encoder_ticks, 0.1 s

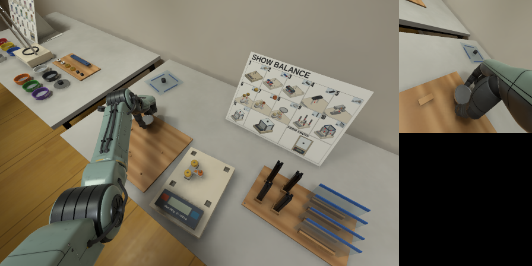R joints -60 44 47 -11 -54 19, 481 670 36, 2 2 -100, 71 71 2, 34, tips 19 19 149, 20 92 150, 8 54 78, -13 50 69. Torso joints 597. Base. Camera 347 68 661, 34 50 -79, 80 -60 -3
1364,2549,2577,1918,1439,2261,34,19,19,149,20,92,150,8,54,78,-13,50,69,597,0,0,2048

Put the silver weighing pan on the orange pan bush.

1364,2548,2598,1921,1418,2256,20,19,26,148,20,86,149,8,54,78,-13,50,69,597,0,0,2048
